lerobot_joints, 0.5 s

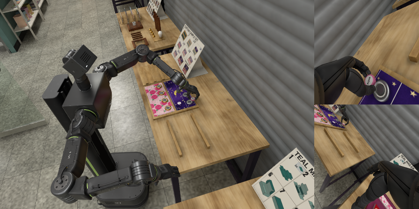R joints 115 88 -105 100 107 -65 -25, 470 -421 197, 0 0 -100, 82 57 0, 81, tips 13 -10 103, 18 89 104, 3 89 105, -11 90 102, -24 88 86. L joints 97 43 -120 85 60 -39 61, 640 234 38, 3 0 -100, -100 5 -3, 27, tips 12 -17 104, 20 -56 105, 6 -57 105, -9 -34 52, -18 -33 47. Torso joints 694. Base. Camera 561 -846 1065, -12 71 -70, 99 4 -13
{"right_j1.pos": 114.6, "right_j2.pos": 88.4, "right_j3.pos": -105.1, "right_j4.pos": 100.1, "right_j5.pos": 107.2, "right_j6.pos": -65.0, "right_j7.pos": -24.8, "right_grip.pos": 100, "right_thumb_x.pos": 12.6, "right_thumb_y.pos": -10.3, "right_thumb_z.pos": 103.3, "right_index_x.pos": 17.7, "right_index_y.pos": 89.0, "right_index_z.pos": 104.3, "right_middle_x.pos": 3.3, "right_middle_y.pos": 89.5, "right_middle_z.pos": 105.3, "right_ring_x.pos": -10.5, "right_ring_y.pos": 89.9, "right_ring_z.pos": 102.2, "right_little_x.pos": -23.7, "right_little_y.pos": 87.9, "right_little_z.pos": 85.8, "left_j1.pos": 96.5, "left_j2.pos": 42.6, "left_j3.pos": -119.9, "left_j4.pos": 85.2, "left_j5.pos": 60.2, "left_j6.pos": -38.5, "left_j7.pos": 60.7, "left_grip.pos": 34, "left_thumb_x.pos": 12.3, "left_thumb_y.pos": -16.7, "left_thumb_z.pos": 104.2, "left_index_x.pos": 19.8, "left_index_y.pos": -55.7, "left_index_z.pos": 105.2, "left_middle_x.pos": 5.6, "left_middle_y.pos": -57.0, "left_middle_z.pos": 105.1, "left_ring_x.pos": -8.6, "left_ring_y.pos": -34.0, "left_ring_z.pos": 51.8, "left_little_x.pos": -18.2, "left_little_y.pos": -32.9, "left_little_z.pos": 47.0, "t1.pos": 693.9, "forward.pos": 0.0, "left.pos": 0.0, "turn_left.pos": 0.0}

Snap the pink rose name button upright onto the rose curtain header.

{"right_j1.pos": 115.0, "right_j2.pos": 88.2, "right_j3.pos": -104.8, "right_j4.pos": 99.9, "right_j5.pos": 107.3, "right_j6.pos": -65.7, "right_j7.pos": -24.6, "right_grip.pos": 100, "right_thumb_x.pos": 12.5, "right_thumb_y.pos": -10.3, "right_thumb_z.pos": 103.3, "right_index_x.pos": 17.8, "right_index_y.pos": 89.0, "right_index_z.pos": 104.3, "right_middle_x.pos": 3.3, "right_middle_y.pos": 89.5, "right_middle_z.pos": 105.3, "right_ring_x.pos": -10.6, "right_ring_y.pos": 89.9, "right_ring_z.pos": 102.2, "right_little_x.pos": -23.7, "right_little_y.pos": 87.8, "right_little_z.pos": 85.8, "left_j1.pos": 100.2, "left_j2.pos": 54.2, "left_j3.pos": -122.3, "left_j4.pos": 111.8, "left_j5.pos": 46.5, "left_j6.pos": -44.3, "left_j7.pos": 69.9, "left_grip.pos": 15, "left_thumb_x.pos": 12.4, "left_thumb_y.pos": -21.9, "left_thumb_z.pos": 103.3, "left_index_x.pos": 19.5, "left_index_y.pos": -53.0, "left_index_z.pos": 104.6, "left_middle_x.pos": 4.7, "left_middle_y.pos": -54.2, "left_middle_z.pos": 104.4, "left_ring_x.pos": -8.7, "left_ring_y.pos": -34.1, "left_ring_z.pos": 51.6, "left_little_x.pos": -17.9, "left_little_y.pos": -32.9, "left_little_z.pos": 47.8, "t1.pos": 689.6, "forward.pos": -0.1, "left.pos": 0.0, "turn_left.pos": 0.0}
